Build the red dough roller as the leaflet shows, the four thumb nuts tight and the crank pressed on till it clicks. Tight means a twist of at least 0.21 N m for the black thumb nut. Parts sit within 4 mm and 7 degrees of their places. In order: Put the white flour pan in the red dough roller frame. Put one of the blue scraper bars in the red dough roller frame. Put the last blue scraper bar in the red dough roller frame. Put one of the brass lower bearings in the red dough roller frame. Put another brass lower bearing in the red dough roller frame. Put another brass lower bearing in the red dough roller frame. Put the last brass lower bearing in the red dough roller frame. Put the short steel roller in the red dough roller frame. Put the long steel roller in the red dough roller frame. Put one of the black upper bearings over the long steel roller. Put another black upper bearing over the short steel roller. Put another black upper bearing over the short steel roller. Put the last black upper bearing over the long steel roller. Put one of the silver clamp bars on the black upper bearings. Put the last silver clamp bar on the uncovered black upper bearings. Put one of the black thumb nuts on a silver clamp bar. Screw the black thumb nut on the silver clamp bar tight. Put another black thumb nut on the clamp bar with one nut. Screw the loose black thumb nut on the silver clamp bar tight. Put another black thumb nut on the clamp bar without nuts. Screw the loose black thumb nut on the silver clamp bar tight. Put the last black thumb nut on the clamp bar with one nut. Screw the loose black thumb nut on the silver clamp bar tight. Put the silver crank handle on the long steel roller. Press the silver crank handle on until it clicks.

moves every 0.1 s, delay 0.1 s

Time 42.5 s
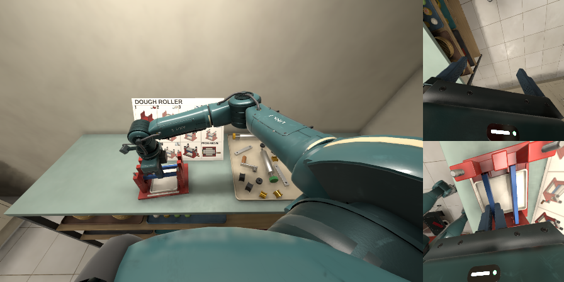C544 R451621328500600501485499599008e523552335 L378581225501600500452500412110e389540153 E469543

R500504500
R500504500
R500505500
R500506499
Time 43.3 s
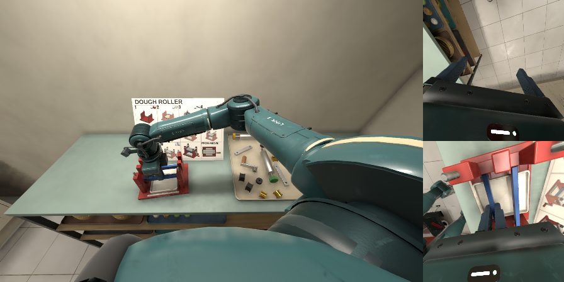C544 R451624328500600501484499599008e523554334 L378581225501600500452500412110e389540153 E469543

R500500500
hold
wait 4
R500500499500500500515
R500500499500500500510
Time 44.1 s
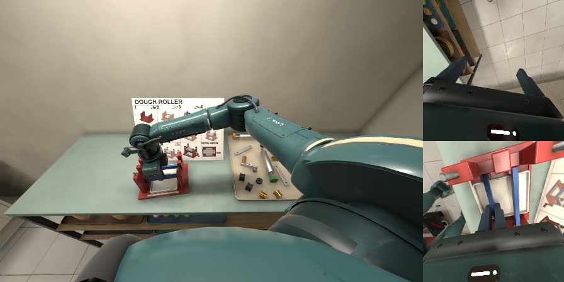C544 R451624328500600501484499599008e523554334 L378581225501600500452500412110e389540153 E469543

hold
hold
R501494501
R501481501
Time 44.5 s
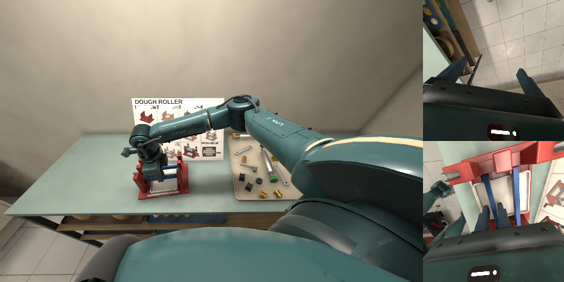C544 R451624328500600501484499599018e523554334 L378581225501600500452500412110e389540153 E469543

R500465500
R499449500
R508447502500503499514
R529462507500510499500
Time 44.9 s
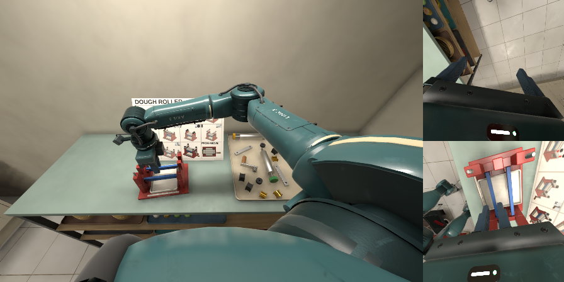C544 R451610328499600501484499599018e524547335 L378581225501600500452500412110e389540153 E469543

R547483513500517500500
R557499516499521500500
R560509516499522500500
R560514517500522500500
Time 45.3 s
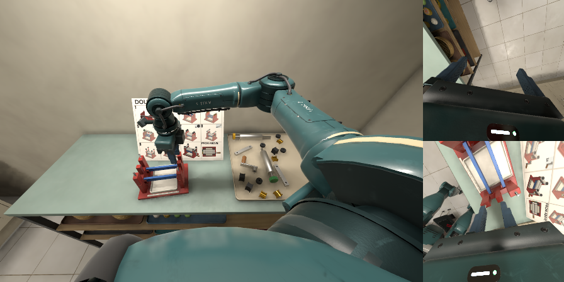C544 R472601333500600501511499599032e542542339 L378581225501600500452500412110e389540153 E469543

R560514518500522500500
R562514517499522499500
R562513516500522499500
R561513515500522500500e556498477
